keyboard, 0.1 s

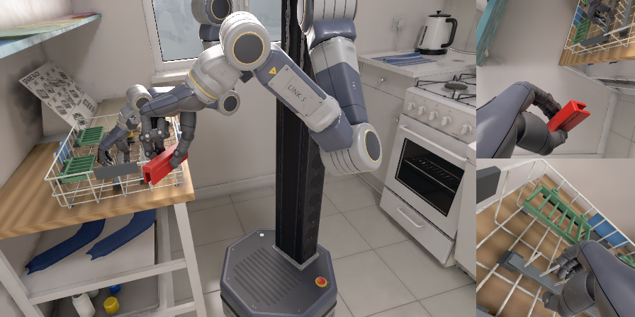R -418 472 808, 0 100 0, -96 0 -27, 30, tips 15 24 124, 21 69 125, 4 69 125, -13 70 122, -27 72 109. L -141 249 447, -23 93 -28, 92 11 -38, 15, tips 16 -31 124, 24 -60 126, 7 -61 125, -10 -43 56, -22 -41 51. Base. Camera 1328, -3 50 87, 100 6 0

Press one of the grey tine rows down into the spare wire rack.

R> d2 f3 s5 L> x15
